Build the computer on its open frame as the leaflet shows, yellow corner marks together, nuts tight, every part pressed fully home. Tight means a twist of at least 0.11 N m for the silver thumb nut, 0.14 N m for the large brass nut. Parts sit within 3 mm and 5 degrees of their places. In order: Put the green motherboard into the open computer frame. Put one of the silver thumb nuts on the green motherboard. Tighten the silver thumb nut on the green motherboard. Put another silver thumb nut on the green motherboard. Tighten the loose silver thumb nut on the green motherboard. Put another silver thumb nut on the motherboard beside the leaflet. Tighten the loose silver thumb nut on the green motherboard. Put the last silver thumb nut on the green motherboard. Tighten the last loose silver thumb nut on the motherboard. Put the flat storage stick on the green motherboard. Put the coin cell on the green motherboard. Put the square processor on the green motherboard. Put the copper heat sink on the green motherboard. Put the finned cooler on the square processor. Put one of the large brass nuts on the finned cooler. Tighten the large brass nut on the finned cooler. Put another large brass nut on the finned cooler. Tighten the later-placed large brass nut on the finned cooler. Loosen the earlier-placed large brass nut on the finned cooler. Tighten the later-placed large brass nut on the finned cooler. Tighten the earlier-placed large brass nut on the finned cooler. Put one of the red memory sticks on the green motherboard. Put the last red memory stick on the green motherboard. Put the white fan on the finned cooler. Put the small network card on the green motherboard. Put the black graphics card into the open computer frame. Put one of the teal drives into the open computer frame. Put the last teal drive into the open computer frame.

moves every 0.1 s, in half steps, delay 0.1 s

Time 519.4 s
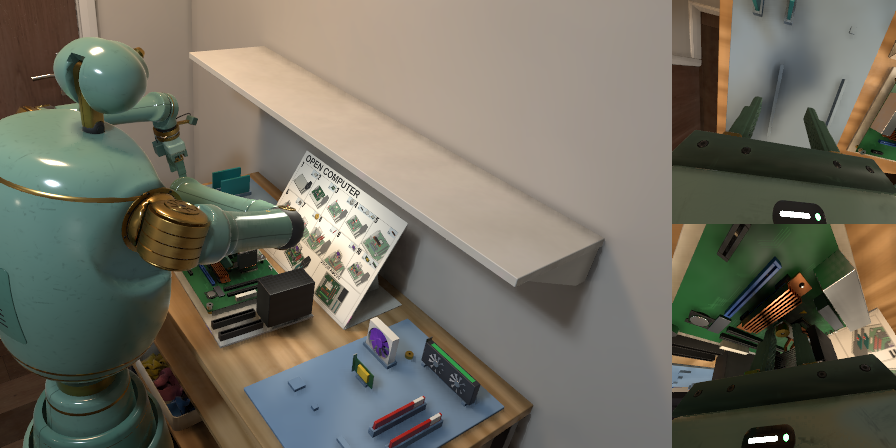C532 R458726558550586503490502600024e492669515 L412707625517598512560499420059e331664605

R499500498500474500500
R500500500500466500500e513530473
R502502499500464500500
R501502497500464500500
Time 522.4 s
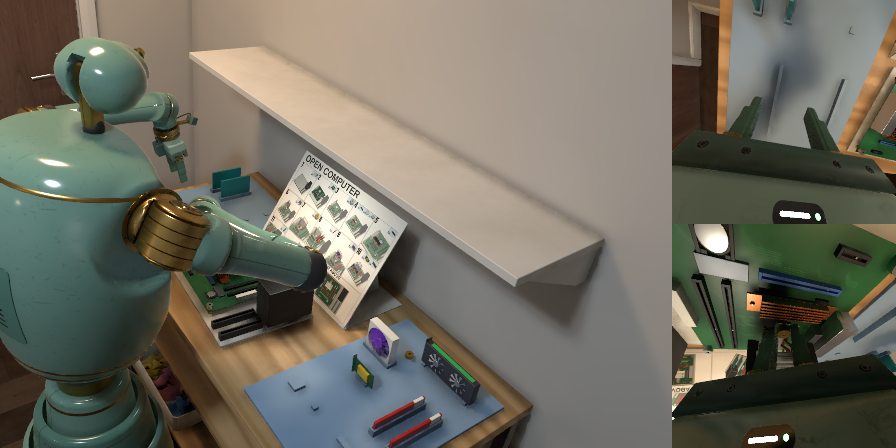C532 R457726557525587543412502547019e505679494 L412707625517598512560499420059e331664605

R498500501500528500500
R498500501500530500500e477512518
R498500501500528500500
R498500501502522499500
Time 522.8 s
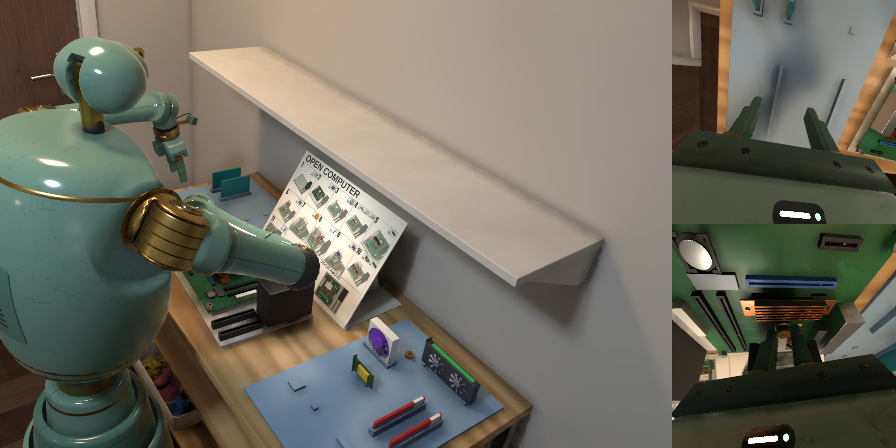C532 R457726557533587537423502564019e502680497 L412707625517598512560499420059e331664605

R497500499503516501500
R497500499501508502500
hold
hold
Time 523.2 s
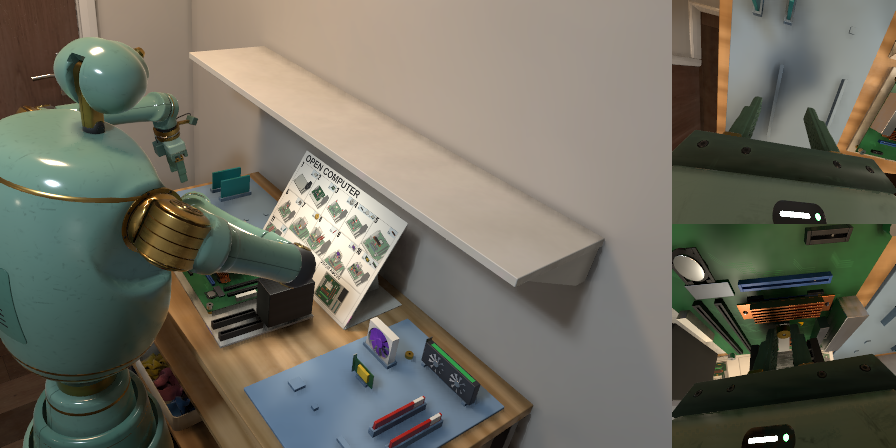C532 R457726557537586534430502572019e499681499 L413707625517598512560499420059e331664605

R497500499500506500500
R497500499500514500500
R498500501500520500500
R498500501501526502500
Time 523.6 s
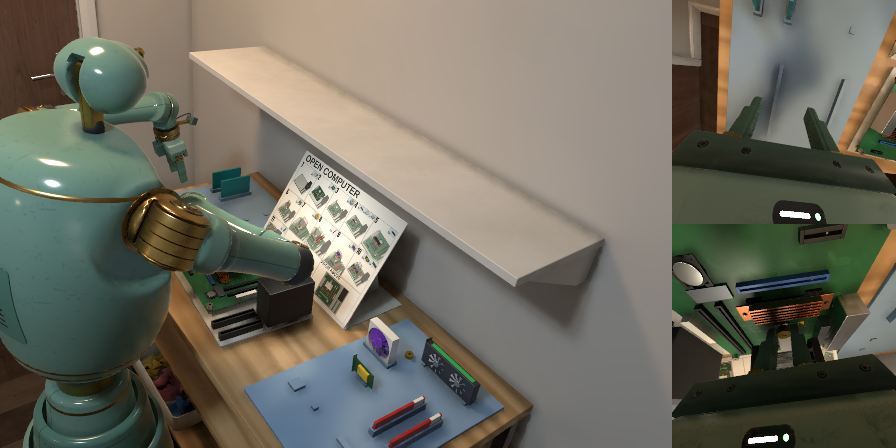C532 R457726557540586531436502576018e498681500 L412707625517598512560499420059e331664605

R498500501501528502500
R498500501500528500500
R498500501500524500500
R498500501501518502500
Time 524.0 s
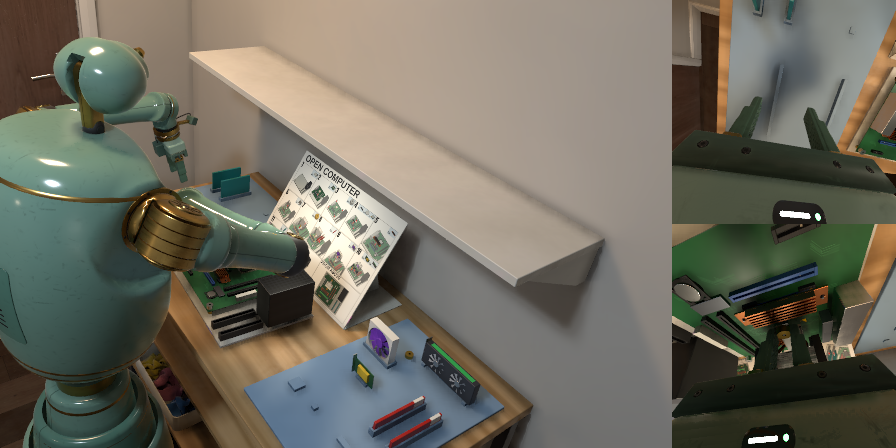C532 R458726557545586522452503588018e496679505 L412707625517598512560499420059e331664605

hold
hold
R498500501502510499500
R498498501502516499500e496482517
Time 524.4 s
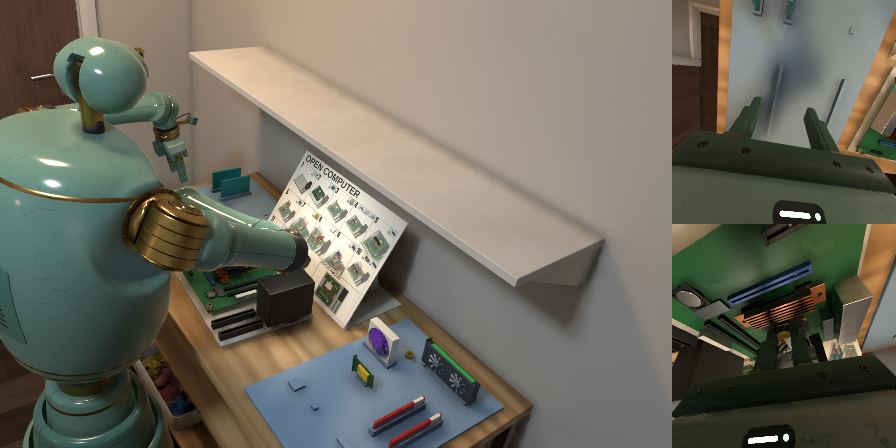C532 R458726557546587519458502591018e495678507 L413707625517598512560499420059e331664605

R498498501501522502500e497468525
R500498500501528502500
R501498502500530500500
R501498502500530500500
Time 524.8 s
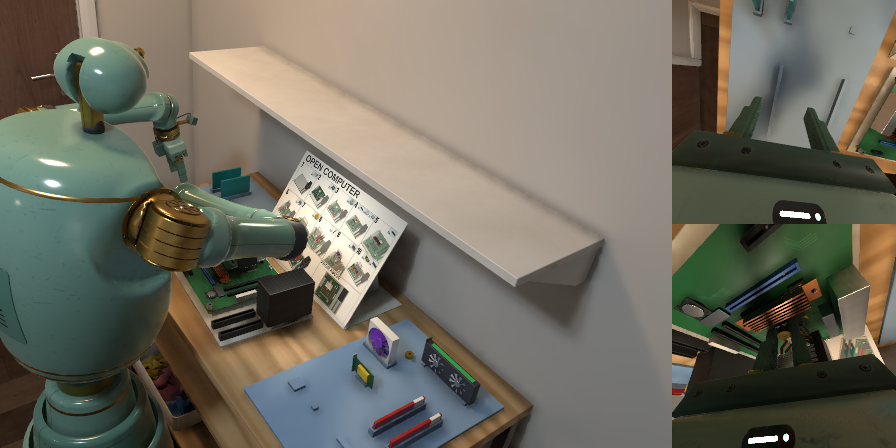C532 R458726557549587511474502597019e494673511 L412707625517598512560499420059e331664605

R498498501502524499500
R498498501502516499500
R500498500501510502500
hold
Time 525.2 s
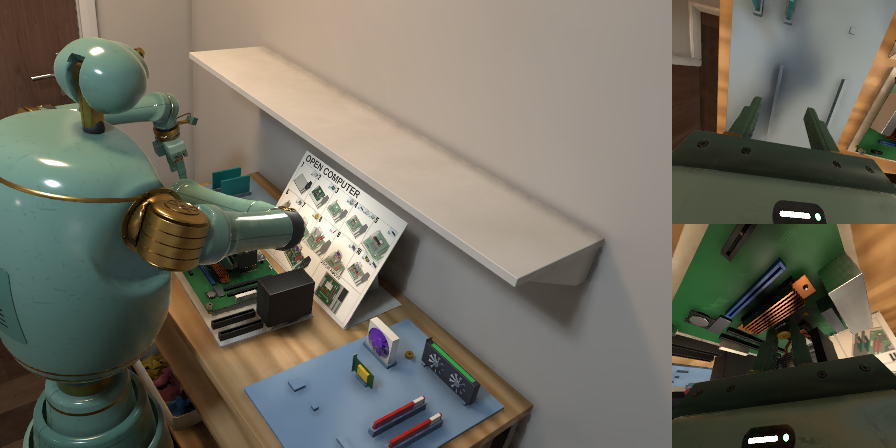C532 R458726557550587503489502599019e492669515 L412707625517598512560499420059e331664605

hold
R500498500501500497514
R500498500501500497505
hold
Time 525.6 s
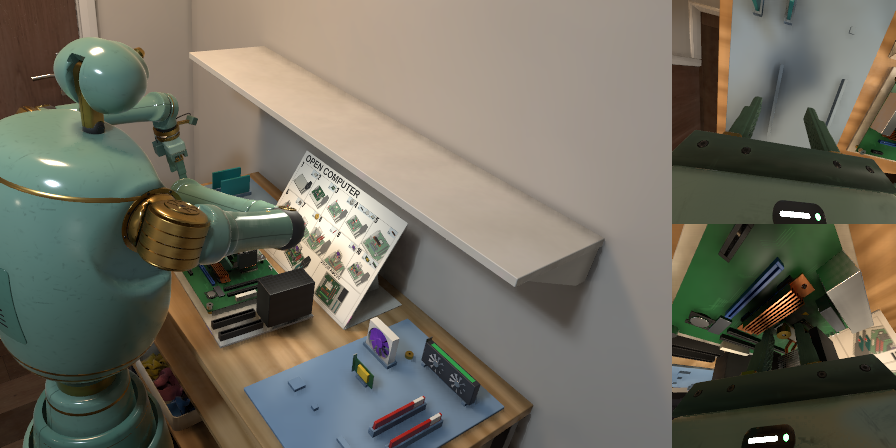C532 R458726557550587503490502600032e492669515 L412707625517598512560499420059e331664605

hold
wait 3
R500500500500492500500
R500500500500482500500
R499498498500474500500
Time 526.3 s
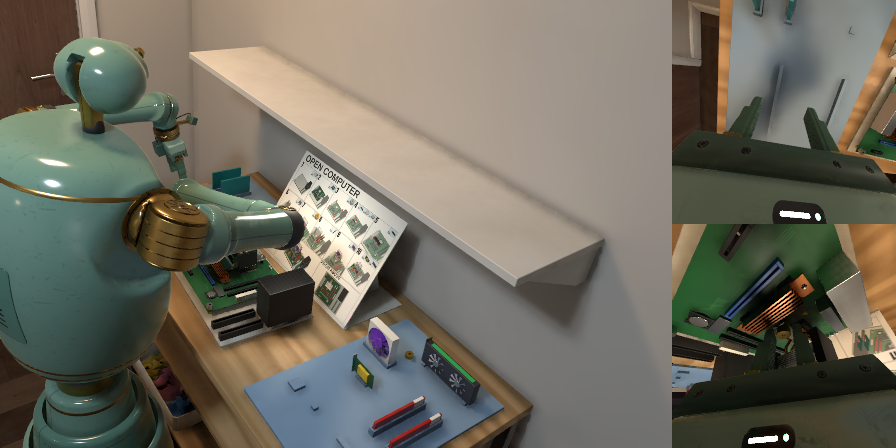C532 R458726558550586505488502599024e492669515 L412707625517598512560499420059e331664605

R499498498500466500500
R500500500500462500500e513532469
R500500500500462500500
R499498498500462500500
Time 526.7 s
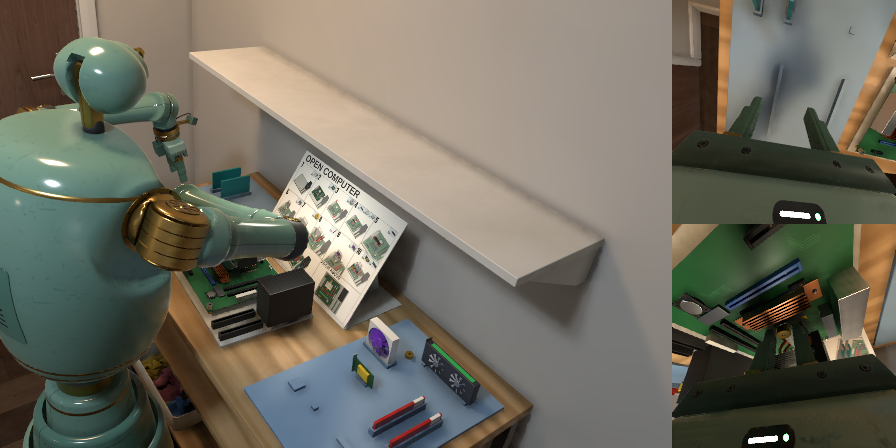C532 R458726558547587516464502593024e495674510 L412707625517598512560499420059e331664605

R499498498500462500500
R500500500502464499500
R500500500502464499500
R500500500500462500500
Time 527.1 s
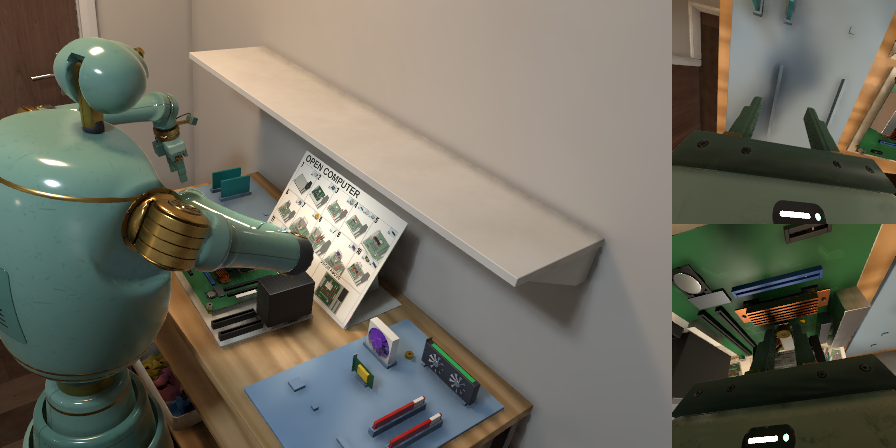C532 R457726557541587529439502580024e498678503 L412707625517598512560499420059e331664605

R500500500500462500500
R500500500500462500500
R499500498500464500500
R499500498500470500500
